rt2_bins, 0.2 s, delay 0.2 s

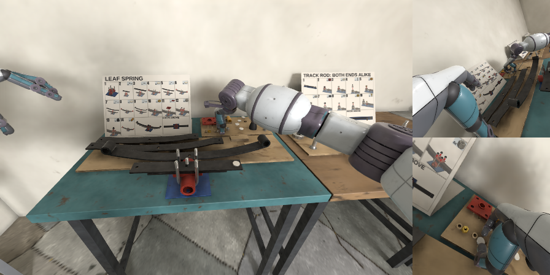R 969 -125 15, 0 0 -100, 100 1 0, 9, tips 24 37 133, 26 79 135, 9 54 93. L 735 468 233, 21 -40 -89, -70 57 -42, 119, tips 21 14 152, 30 -130 154, 6 -130 154. Base. Head -4 31. Camera 267 -6 405, 85 -6 -52, -7 -100 0

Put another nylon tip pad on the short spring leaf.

0 128 128 128 128 128 128 254 128 131 128 129 125 128 128 128 128 128 128 128 128 128 128 0 128 128 128 128 128 128 128 128 128 128 128 128 128 128
